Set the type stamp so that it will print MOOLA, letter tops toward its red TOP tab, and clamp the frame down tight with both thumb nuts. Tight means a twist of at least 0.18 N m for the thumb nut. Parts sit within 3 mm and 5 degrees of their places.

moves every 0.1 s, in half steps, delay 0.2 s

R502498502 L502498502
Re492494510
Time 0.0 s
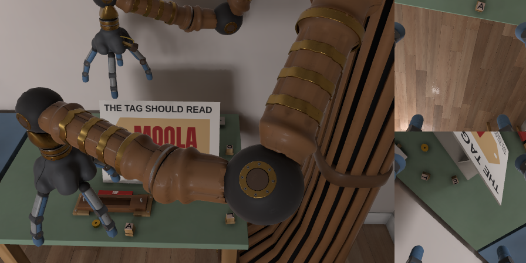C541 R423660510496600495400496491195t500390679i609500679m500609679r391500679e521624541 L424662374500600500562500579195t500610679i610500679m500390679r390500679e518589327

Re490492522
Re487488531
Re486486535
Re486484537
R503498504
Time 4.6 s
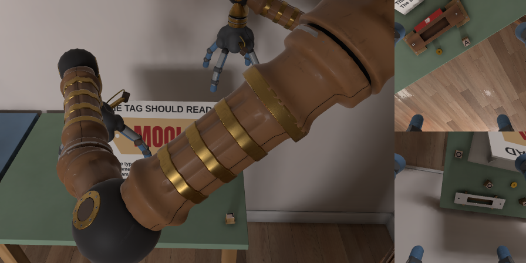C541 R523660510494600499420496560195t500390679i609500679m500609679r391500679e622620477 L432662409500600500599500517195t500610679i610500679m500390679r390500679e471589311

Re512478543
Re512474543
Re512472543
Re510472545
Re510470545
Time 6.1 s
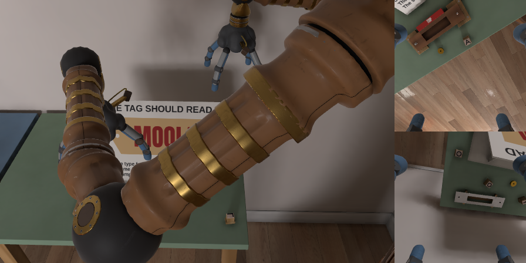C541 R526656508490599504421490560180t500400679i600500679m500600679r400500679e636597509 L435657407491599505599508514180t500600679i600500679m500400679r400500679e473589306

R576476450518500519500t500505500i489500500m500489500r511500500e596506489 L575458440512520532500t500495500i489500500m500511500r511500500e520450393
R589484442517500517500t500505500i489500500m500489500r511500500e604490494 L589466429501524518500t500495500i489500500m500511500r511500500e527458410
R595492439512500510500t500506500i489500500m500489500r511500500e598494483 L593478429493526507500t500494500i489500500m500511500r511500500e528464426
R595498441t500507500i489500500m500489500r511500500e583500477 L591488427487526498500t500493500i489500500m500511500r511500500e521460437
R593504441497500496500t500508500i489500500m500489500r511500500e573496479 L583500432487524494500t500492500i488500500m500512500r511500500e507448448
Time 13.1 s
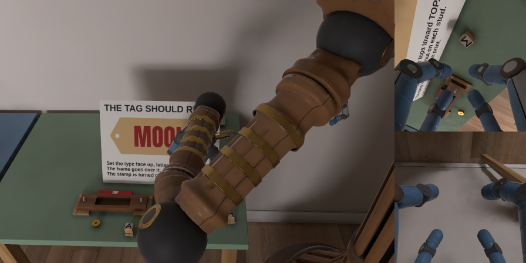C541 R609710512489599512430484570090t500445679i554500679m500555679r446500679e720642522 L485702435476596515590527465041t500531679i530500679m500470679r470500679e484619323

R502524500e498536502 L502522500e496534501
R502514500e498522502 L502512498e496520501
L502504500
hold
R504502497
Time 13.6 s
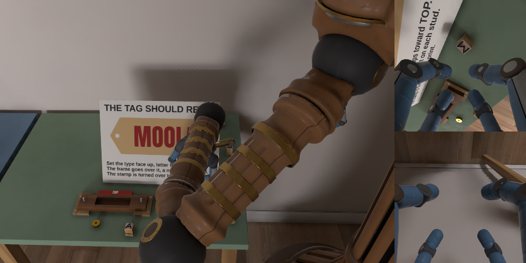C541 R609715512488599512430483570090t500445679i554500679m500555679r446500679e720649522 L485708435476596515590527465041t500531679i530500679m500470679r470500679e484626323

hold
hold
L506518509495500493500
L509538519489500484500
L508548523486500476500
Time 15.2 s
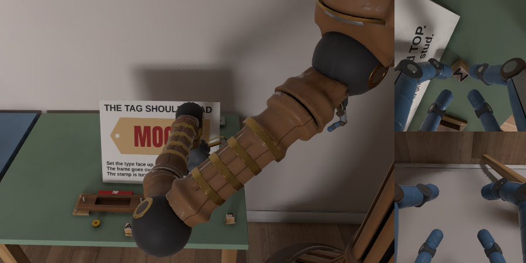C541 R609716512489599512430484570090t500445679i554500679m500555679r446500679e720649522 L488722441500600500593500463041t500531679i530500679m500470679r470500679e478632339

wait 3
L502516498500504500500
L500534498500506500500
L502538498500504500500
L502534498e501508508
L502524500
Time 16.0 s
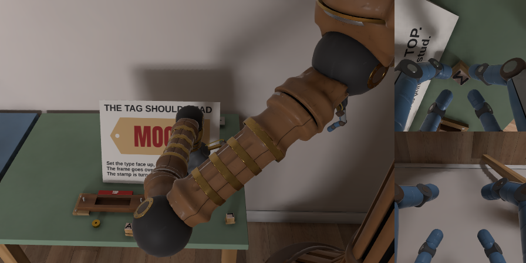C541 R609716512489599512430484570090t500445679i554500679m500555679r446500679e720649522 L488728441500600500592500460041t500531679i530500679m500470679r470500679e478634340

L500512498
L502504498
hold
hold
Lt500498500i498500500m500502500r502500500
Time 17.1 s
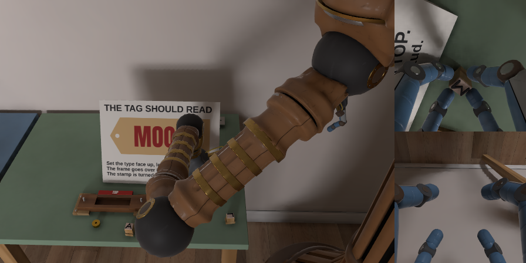C541 R609716512489599512430484570090t500445679i554500679m500555679r446500679e720649522 L488732441500600500592500460032t500526679i525500679m500475679r475500679e479635340

Lt500496500i495500500m500505500r505500500
Lt500496500i499500500m500505500r501500500
L502500500t500496500i500500499m500501499r500500499
L502496500t500499499i496500498m500503498r504500498
L500476498500502502500t500497498i492500496m500507496r509500496
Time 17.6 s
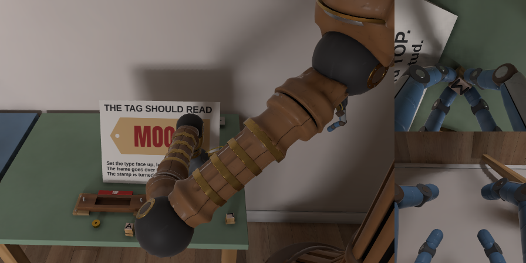C541 R609716512489599512430484570090t500445679i554500679m500555679r446500679e720649522 L488732441500600500592500460021t500520679i522500680m500480680r478500680e478635340

L491454497503506506500t500498498i492500497m500507497
L468446491511522516500r507500497
L443446486515540528500
L420452482510554535500m500505498
L403460479501562538500e466400480
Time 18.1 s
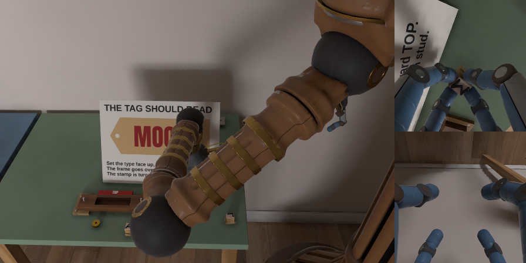C541 R609716512489599512430484570090t500445679i554500679m500555679r446500679e720649522 L480721440488599508583514446020t500520679i521501679m500480679r479501679e476625334

L393470478491564530500e454386506
L389478481483564517500e451382523
L397488482484560503500e458382528
L409494482488554490500
L422496483493546485500
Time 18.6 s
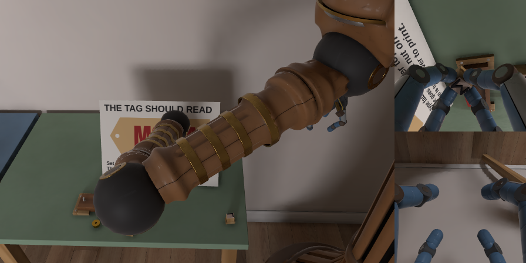C541 R609716512489599512430484570090t500445679i554500679m500555679r446500679e720649522 L453714435473596513537522410021t500520678i521501679m500480679r479501679e465594335

L439500488501536484500
L451504488505528483500
L456506492505524483500
L466516494506520487500e500530502
L477522496506516491500e511556482
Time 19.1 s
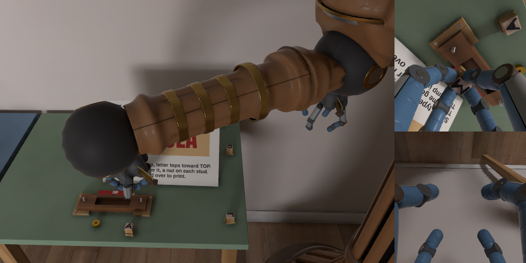C541 R609716512489599512430484570090t500445679i554500679m500555679r446500679e720649522 L433715431495598518502518402020t500520679i521500679m500480679r479500679e461580342

L491514495e508544488
hold
hold
hold
hold
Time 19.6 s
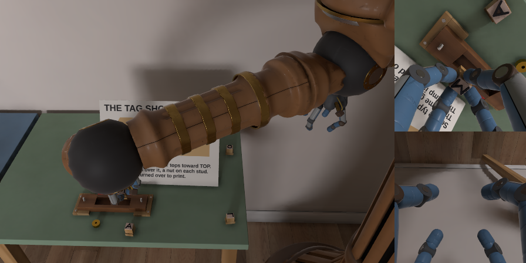C541 R609716511489599512430484570090t500445679i554500679m500555679r446500679e720649522 L430718431501598521496521402020t500520679i521500679m500480679r479500679e462587339

L502500500
L504512497498500500500
L506522499494498499500
L504524501492498499500
L503520504494500501500
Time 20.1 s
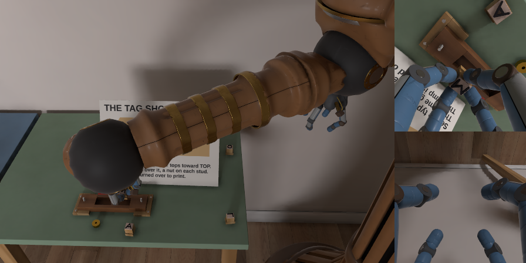C541 R609716512489599512430484570090t500445679i554500679m500555679r446500679e720649522 L430721431501598520496520402020t500520679i521500679m500480679r479500679e462589341

L502516502494500501500
L504512501494500501500
L506506497496500501500
L503500495494500501500
L504498499488500502500e492502522
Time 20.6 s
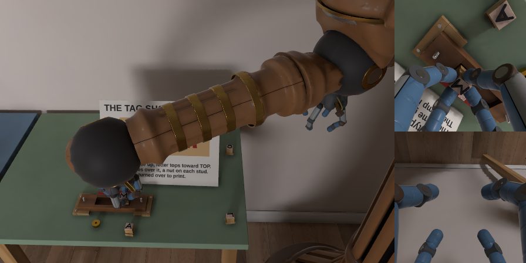C541 R609716512489599512430484570090t500445679i554500679m500555679r446500679e720649522 L430726431501599514497514401020t500520679i521500679m500480679r479500679e460591345

L503500508484500501500e491516530
L504504509484500501500e489516539
L503506508486500500500e489508539
L505508503e492508526
L506508501
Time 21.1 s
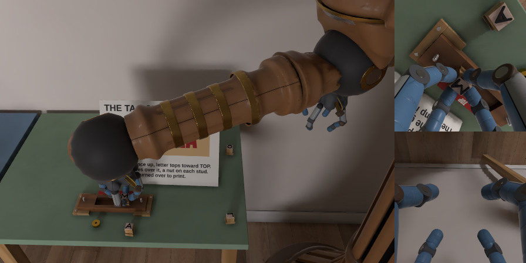C541 R609716512489599512430484570090t500445679i554500679m500555679r446500679e720649522 L431727432500600501497501400020t500520678i521500679m500480679r479500679e458593352

hold
L504500499
hold
hold
Li495499498m500504498r504500498
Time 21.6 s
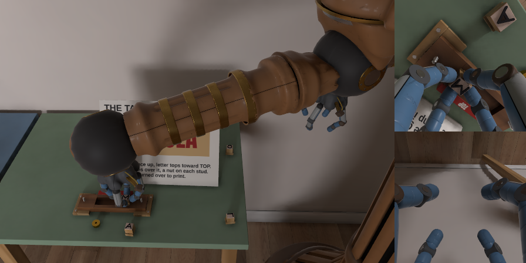C541 R609716512489599512430484570090t500445679i554500679m500555679r446500679e720649522 L431729432500600501497501400020t500520678i521500679m500480679r479500679e457594353

Lt500499499i498500499m500501499r502500499
Lt500501500i501500500m500499500r499500500
Lt500502500i502500500m500499500r499500500
Lt500502500i502500500m500498500r498500500
Lt500503500i503500500m500497500r498500500
Lt500506500i506500500m500493500r494500499
Lt500507501i508500500m500491500r492500500
Lr494500500
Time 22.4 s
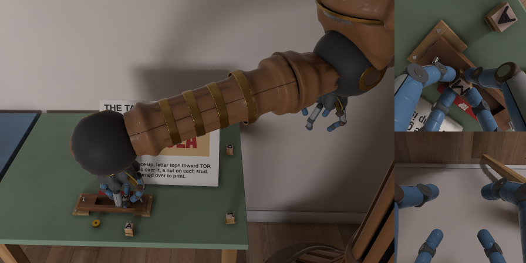C541 R609716512489599512430484570090t500445679i554500679m500555679r446500679e720649522 L431729432500600500497500400028t500524678i525500679m500477679r475500679e457594353

Lt500503500i504500500
Lt500502500
hold
L502496500
L502486500
L502474500
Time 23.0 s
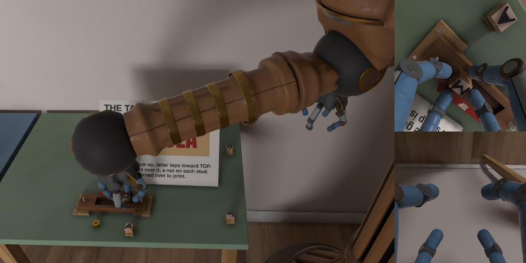C541 R609716512489599512430484570090t500445679i554500679m500555679r446500679e720649522 L431729432500600500497501400042t500531679i531500679m500469679r470500679e457594353

L504462499
L504454499
L502458500
L502470500e498478500
L502484500
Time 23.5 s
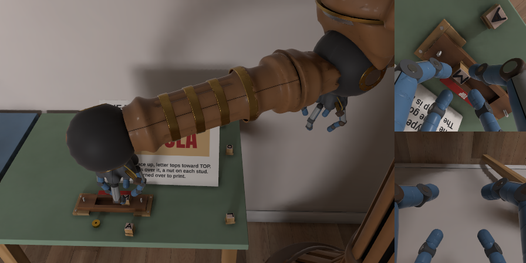C541 R609716512489599512430484570090t500445679i554500679m500555679r446500679e720649522 L431719432500600501497501400042t500531679i531500679m500469679r470500679e458588351

hold
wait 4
L504496499
hold
hold
hold
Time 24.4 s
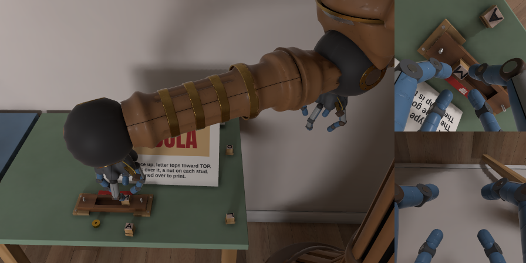C541 R609716512489599512430484570090t500445679i554500679m500555679r446500679e720649522 L431717432500600501497501400042t500531679i531500679m500469679r470500679e457586351

Lt500504501i506500502m500496501r494500502
Lt500523506i534500507m500477506r468500507
Lt500546507i567500504m500449506r422500500
Lt500562503i600500482m500435501r400500482
Lt500553496i578500478m500441494r424500479
Lt500535493i547500478
Lt500519494i517500488r484500489
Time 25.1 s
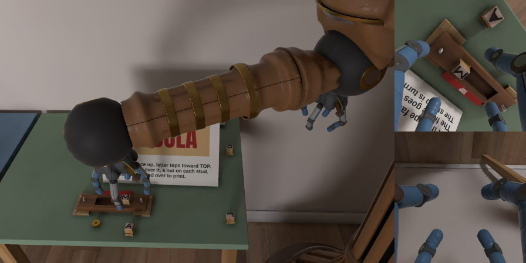C541 R609716512489599512430484570090t500445679i554500679m500555679r446500679e720649522 L431717432500600500497501400149t500584686i611500680m500416685r387500679e457586351

Li510500492r487500490
Li508500493
Lt500500499
L511488504500496502500t500490500m500505500
L524470512503490506500t500486500m500511500r499500499
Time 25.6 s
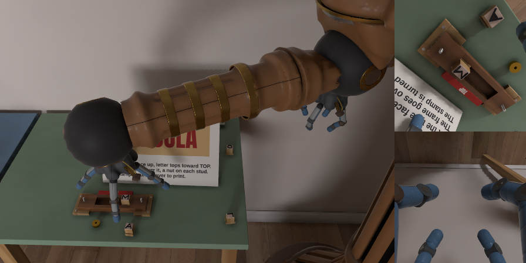C541 R609716512489599512430484570090t500445679i554500679m500555679r446500679e720649522 L431717432500600500497501400195t500611679i644500659m500391679r355500659e457586351

L540450521507482507500t500488500m500512500
L554434529510476508500t500491500m500511500
L565424533510470508500t500494500m500511500e503462485
L574414540512466508500t500495500m500511500e504460489
L579412545513466506500t500495500m500511500e504470489
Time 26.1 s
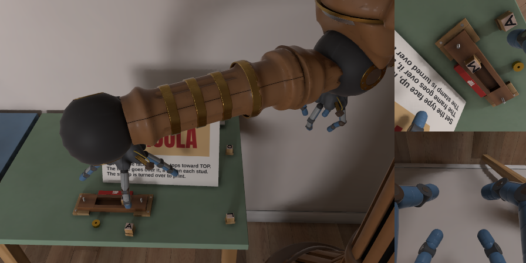C541 R609716512489599512430484570090t500445679i554500679m500555679r446500679e720649522 L440705438494600506513506401171t500595679i645500658m500405679r354500658e459578346

L579414547514468501500t500494500m500511500e503478493
L582416548514468498500t500493500m500511500
L584420550511468496500t500492500m500511500
L587426554509470496500t500492500m500511500e487492539
L588432560509472494500t500492500m500512500e481492556
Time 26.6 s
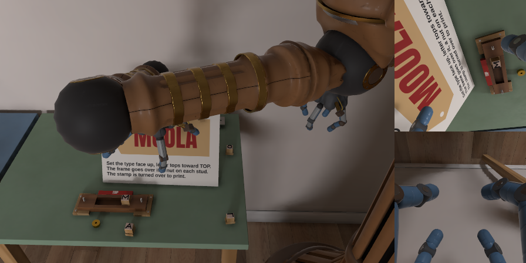C541 R609716512489599512430484570090t500445679i554500679m500555679r446500679e720649522 L464679452487598515547520414142t500585679i645500658m500423679r354500658e459572346

L591440565507472493500t500492500m500512500e478504571
Re500504500 L593450569505470493500t500492500m500512500e474510594
L598462572503470495500t500492500m500512500e475514620
L599472576501472496500t500491500m500512500e477512636
L599488576499472496500t500489500m500513500e488524652
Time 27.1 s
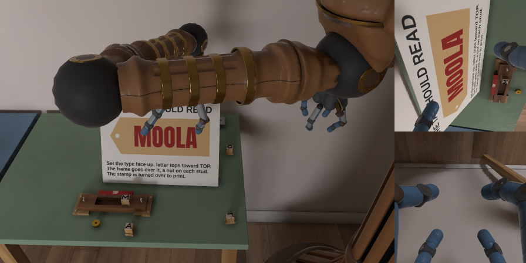C541 R609716512489599512430484570090t500445679i554500679m500555679r446500679e720649522 L489664471486597517571522433113t500572679i645500658m500440679r354500658e453572368

L595500577497472496500t500488500m500513500e500530658
L588522574495474497500t500488500m500513500e509536655
L579544565495474497500t500488500m500513500e523548640
L568568553494472499500t500487500m500513500e528562621
L554590539494472499500t500487500m500512500e532570598
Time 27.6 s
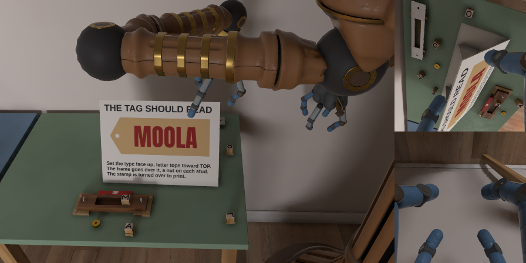C541 R609716512489599512430484570090t500445679i554500679m500555679r446500679e720649522 L512666490485598511586518452081t500557679i645500658m500456679r354500658e454581410

L541608523492472499500t500487500m500506500e534580575
L530614511491472497500t500487499m500505499e534584553
L520618500491474497500t500487499e530584531
L509618492491476495500t500498499i499500501m500506498r501500501e527580514
L502608487491480495500t500499500i501500500m500501500r499500500e520570500
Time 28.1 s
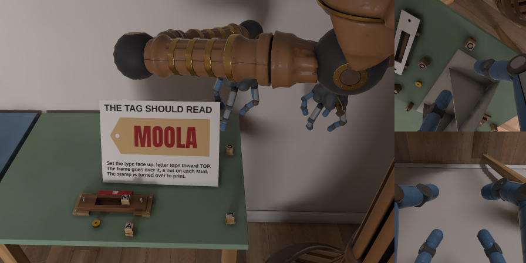C541 R610716512489599512430484570090t500445679i554500679m500555679r446500679e720649522 L524694498485599497596514476048t500537679i645500658m500469679r354500658e463603430

L493588485493484495500t500500501e512556488
L492566487497490494500t500496499i498500502m500503498r503500502e507540484
L492546489499494494500t500499500i499500500m500499500r501500501e503526485
L494528491499496496500t500499500m501500500
Lt500498499i499500500m500502499r498500498
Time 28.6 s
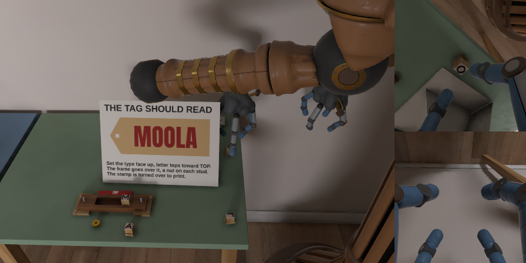C541 R610716512488599512430484570090t500445679i554500679m500555679r446500679e720649522 L524719495491599487599508491040t500532678i645500659m500473678r357500660e467617429

L500500498t500497499i499500501r502500502
Lt500501500i505500495m500499500r498500498
Lt500499500i505500496m500502500r501500501
Li502500498r503500502
Li499500501r506500505
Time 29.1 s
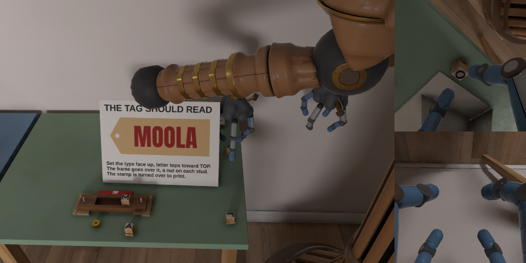C541 R610716512488599512430484570090t500445679i554500679m500555679r446500679e720649522 L524722495492599487599507492038t500531678i641500662m500473677r356500659e467618428

L497500496t500500501i505500496m500496501r497500497
Lt500500501i505500496m500495502
hold
Li504500497m500498501
hold
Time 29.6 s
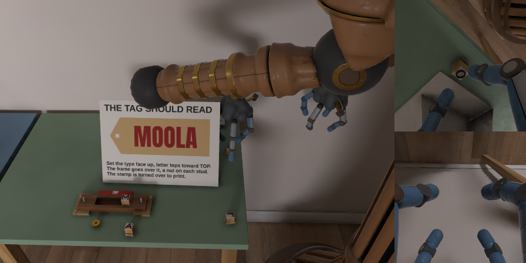C541 R610716512488599512430484570090t500445679i554500679m500555679r446500679e720649522 L523722495492599487599507492039t500530679i643500660m500471678r355500659e467618428

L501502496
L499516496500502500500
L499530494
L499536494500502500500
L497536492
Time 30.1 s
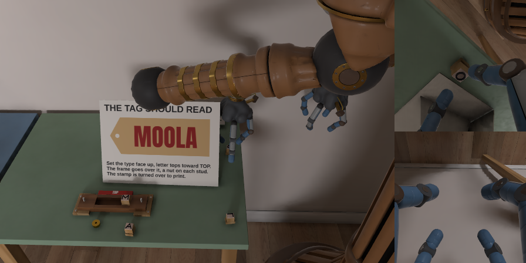C541 R610716512488599512430484570090t500445679i554500679m500555679r446500679e720649522 L523726494492599486599507491040t500530679i645500659m500471679r354500657e468620428

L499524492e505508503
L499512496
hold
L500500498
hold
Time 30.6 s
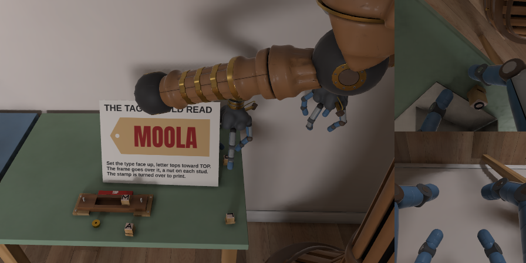C541 R610716512488599512430484570090t500445679i554500679m500555679r446500679e720649522 L523732493492599486599507491040t500530679i645500659m500471679r354500657e469622428

hold
L500490498
L502478500
L502466502
L505460503
L505466503
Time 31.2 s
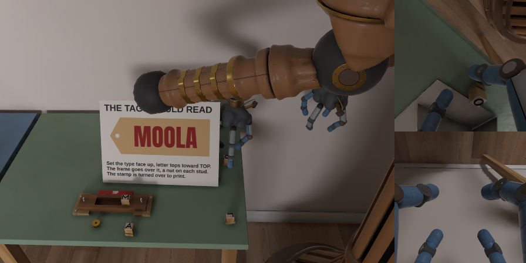C541 R610716512488599512430484570090t500445679i554500679m500555679r446500679e720649522 L523727494492599487599507491040t500530679i645500659m500471679r354500657e468620427

L502476502
L502486500e499488508
L500494498
hold
hold
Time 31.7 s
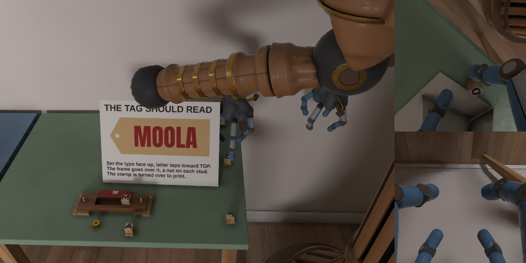C541 R610716512488599512430484570090t500445679i554500679m500555679r446500679e720649522 L524722495492599487599507491040t500530679i645500659m500471679r354500657e467617428

L483502495499490508500
L470504489499480516500
L483510475499474518500
L501514459500472520500
L508520454501478518500
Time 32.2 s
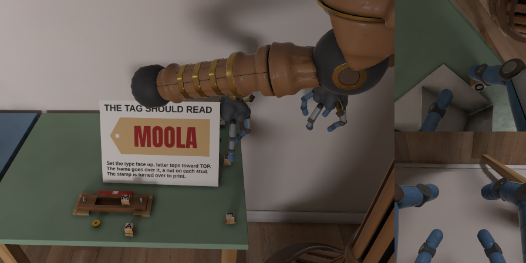C541 R610716512488599512430484570090t500445679i554500679m500555679r446500679e720649522 L519723492484598484599516504040t500530679i645500659m500470679r354500657e467618428

L506524456500486512500e506516497
L504528463499492506500e503512495
L499526472
L497520480
L498514488
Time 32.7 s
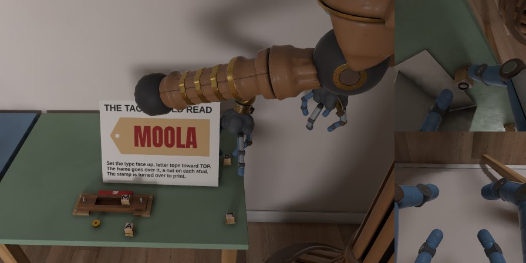C541 R610716512488599512430484570090t500445679i554500679m500555679r446500679e720649522 L520731481477596482595526516040t500530679i645500659m500470679r354500657e469623426

L499508494
hold
hold
hold
L501498496502510498500
L499498494501518496500
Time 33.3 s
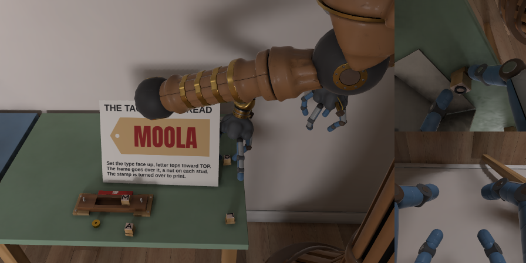C541 R610716512488599512430484570090t500445679i554500679m500555679r446500679e720649522 L520732481477596482595526516040t500530679i645500659m500470679r354500657e469624425

L499498494501518496500
L499496496501514496500
hold
hold
hold
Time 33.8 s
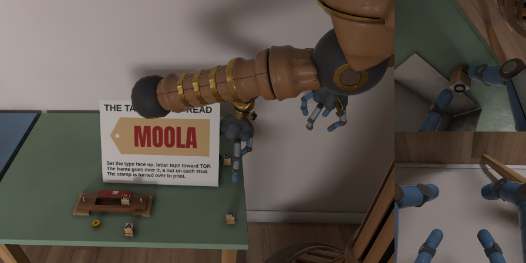C541 R610716512488599512430484570090t500445679i554500679m500555679r446500679e720649522 L520732480478596485597523503040t500530679i645500659m500470679r354500657e467622423

hold
Lt500498500m500503500
Lt500495500m500505500
Lm500505500
Lt500495500m500506500
Lt500495500m500506500
Lm500506500
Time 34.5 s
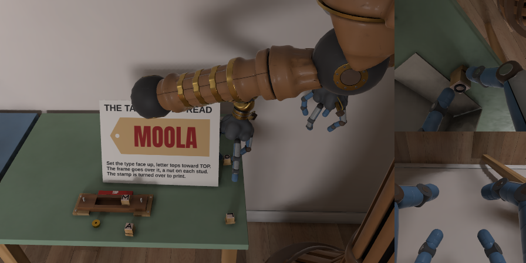C541 R610716512488599512430484570090t500445679i554500679m500555679r446500679e720649522 L520732480478596485597523504030t500525679i645500659m500475679r354500657e467622423

Lt500495500m500506499
Lt500498500m500501499
Lt500497498i500499500m500505497r502500502
Li497500503m500506497r507500506
Lt500497498i495500504m500507497
